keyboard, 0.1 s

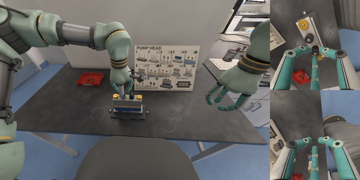R 305 293 223, 0 100 0, -68 0 -73, 21, tips 0 -18 147, 16 10 146, -16 9 147. L -59 344 324, -1 100 0, 8 0 -100, 27, tips 0 22 146, 19 -11 146, -18 -10 146. Base. Head 3 45. Camera 1332, 0 71 70, 100 0 0

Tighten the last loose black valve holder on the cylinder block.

L> q12 z3 middle -1 0 0
